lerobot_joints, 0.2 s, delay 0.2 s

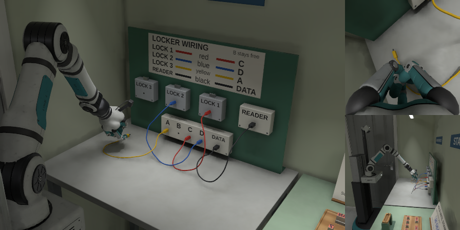R joints -24 37 102 96 -18 104, 719 214 68, 67 -4 -74, -74 4 -67, 32, tips 0 20 121, -21 6 83, 15 22 146, -15 21 146, 11 14 100. Torso joints 613. Base. Camera -394 -711 788, 77 48 -41, 53 -85 1
{"j1.pos": -24.4, "j2.pos": 37.2, "j3.pos": 102.2, "j4.pos": 96.1, "j5.pos": -18.1, "j6.pos": 104.5, "grip.pos": 20, "thumb_x.pos": 0.0, "thumb_y.pos": 19.6, "thumb_z.pos": 120.6, "index_x.pos": -20.9, "index_y.pos": 5.8, "index_z.pos": 83.2, "middle_x.pos": 15.2, "middle_y.pos": 21.8, "middle_z.pos": 146.3, "ring_x.pos": -15.4, "ring_y.pos": 20.9, "ring_z.pos": 146.3, "little_x.pos": 11.2, "little_y.pos": 13.7, "little_z.pos": 100.0, "t1.pos": 612.7, "forward.pos": 0.0, "left.pos": 0.0, "turn_left.pos": 0.0}

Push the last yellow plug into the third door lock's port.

{"j1.pos": -25.3, "j2.pos": 38.4, "j3.pos": 100.0, "j4.pos": 100.0, "j5.pos": -19.5, "j6.pos": 101.8, "grip.pos": 23, "thumb_x.pos": 0.0, "thumb_y.pos": 27.3, "thumb_z.pos": 107.6, "index_x.pos": -19.6, "index_y.pos": 6.4, "index_z.pos": 91.8, "middle_x.pos": 15.2, "middle_y.pos": 21.7, "middle_z.pos": 146.3, "ring_x.pos": -15.4, "ring_y.pos": 20.7, "ring_z.pos": 145.9, "little_x.pos": 17.2, "little_y.pos": 9.3, "little_z.pos": 95.1, "t1.pos": 612.7, "forward.pos": 0.0, "left.pos": 0.0, "turn_left.pos": 0.0}
